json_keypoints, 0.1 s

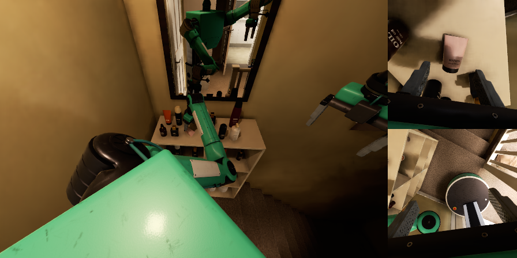R 543 -5 408, 5 1 -100, -16 -99 -2, 110. L 493 545 73, -5 21 -98, -97 -25 0, 69. Camera 110 61 673, 46 53 -72, 75 -66 0
{"right": {"points": [536.8, -6.4, 527.8, 552.8, 58.9, 409.0, 532.5, -69.5, 406.8]}, "left": {"points": [499.5, 520.2, 190.6, 450.1, 533.6, 73.4, 536.0, 556.1, 73.4]}}

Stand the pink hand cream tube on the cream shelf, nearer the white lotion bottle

{"right": {"points": [536.8, -6.4, 527.7, 552.8, 58.8, 408.9, 532.5, -69.5, 406.8]}, "left": {"points": [497.8, 526.9, 158.5, 448.6, 540.4, 41.2, 534.5, 562.8, 41.3]}}
